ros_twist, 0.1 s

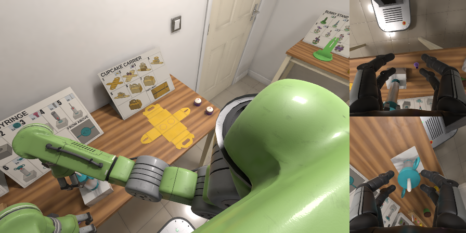R 488 71 192, 0 0 -100, -85 52 0, 56, tips 19 -36 146, 18 36 147, -18 37 146, -18 -37 146. L 312 156 180, 0 0 -100, 14 99 0, 56, tips 19 36 147, 18 -36 146, -18 -35 147, -18 36 147. Base. Camera 88 -50 817, 46 -42 -79, -67 -74 0

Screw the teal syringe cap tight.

right_twist: {linear: {x: -0.003, y: -0.002, z: -0.013}, angular: {x: 0.00, y: 0.00, z: 0.00}}
right_gripper: {position: 0.056}
right_thumb: {thumb_x: 0.000, thumb_y: 0.000, thumb_z: 0.000}
right_index: {index_x: 0.000, index_y: 0.000, index_z: 0.000}
right_middle: {middle_x: 0.000, middle_y: 0.000, middle_z: 0.000}
right_ring: {ring_x: 0.000, ring_y: 0.000, ring_z: 0.000}
left_twist: {linear: {x: 0.000, y: 0.000, z: 0.000}, angular: {x: 0.00, y: 0.00, z: 0.00}}
left_gripper: {position: 0.056}
left_thumb: {thumb_x: 0.000, thumb_y: 0.000, thumb_z: 0.000}
left_index: {index_x: 0.000, index_y: 0.000, index_z: 0.000}
left_middle: {middle_x: 0.000, middle_y: 0.000, middle_z: 0.000}
left_ring: {ring_x: 0.000, ring_y: 0.000, ring_z: 0.000}
cmd_vel: {linear: {x: 0.000, y: 0.000}, angular: {z: 0.00}}
